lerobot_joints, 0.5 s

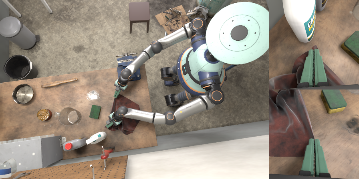R joints 71 -10 -51 41 -131 64 -10, 648 105 43, 42 44 -79, 75 -66 3, 2. L joints 90 21 -100 41 -115 60 64, 728 309 45, 54 30 -78, 53 -85 4, 2. Torso joints 317. Camera 553 328 1353, -3 -19 -98, -99 14 1
{"right_j1.pos": 71.3, "right_j2.pos": -9.9, "right_j3.pos": -50.6, "right_j4.pos": 41.4, "right_j5.pos": -130.7, "right_j6.pos": 63.5, "right_j7.pos": -9.6, "right_grip.pos": 2, "left_j1.pos": 89.5, "left_j2.pos": 20.9, "left_j3.pos": -100.4, "left_j4.pos": 41.4, "left_j5.pos": -115.3, "left_j6.pos": 60.0, "left_j7.pos": 64.2, "left_grip.pos": 2, "t1.pos": 317.0}

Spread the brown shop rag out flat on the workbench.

{"right_j1.pos": 75.5, "right_j2.pos": -7.7, "right_j3.pos": -51.1, "right_j4.pos": 57.9, "right_j5.pos": -130.7, "right_j6.pos": 82.5, "right_j7.pos": 3.4, "right_grip.pos": 0, "left_j1.pos": 101.3, "left_j2.pos": 34.3, "left_j3.pos": -100.4, "left_j4.pos": 64.8, "left_j5.pos": -107.6, "left_j6.pos": 74.2, "left_j7.pos": 70.2, "left_grip.pos": 0, "t1.pos": 316.8}
